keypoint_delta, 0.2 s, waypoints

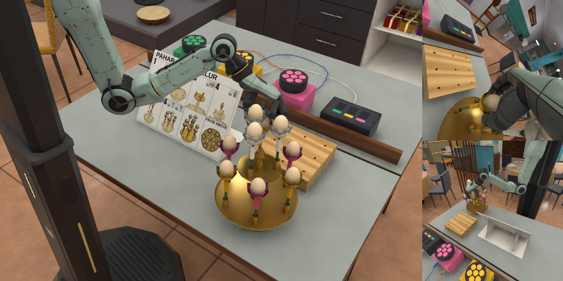R 157 788 982, -1 95 -32, 100 0 -3, 50, tips 20 21 149, 31 90 150, 8 90 150, -13 52 68. Base. Camera 1060, 0 66 75, 100 0 0

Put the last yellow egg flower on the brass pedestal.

R499501492515500499486500500t501515498i499491499m500492498r500500500 B500500500
